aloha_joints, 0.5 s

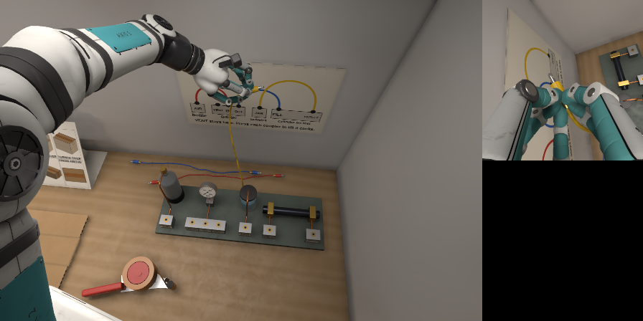R joints -14 29 89 -56 57 -80, 730 -16 566, 42 -61 -67, -37 56 -74, 10, tips 0 -12 144, 9 -4 143, 10 9 144, -10 9 145, -9 -4 143. Torso joints 914. Base. Camera 235 -199 1069, 49 19 -85, 37 -93 0
[-0.237, 0.502, 1.559, -0.978, 0.993, -1.395, 0.06, 0.000, -0.012, 0.144, 0.009, -0.004, 0.143, 0.010, 0.009, 0.144, -0.010, 0.009, 0.145, -0.009, -0.004, 0.143, 0.914, 0.000, 0.000, 0.000]

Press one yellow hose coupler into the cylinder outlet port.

[-0.237, 0.511, 1.567, -0.987, 0.983, -1.378, 0.00, 0.000, -0.010, 0.142, 0.005, -0.002, 0.140, 0.003, 0.004, 0.140, -0.003, 0.003, 0.140, -0.006, -0.002, 0.140, 0.956, 0.000, 0.000, 0.000]
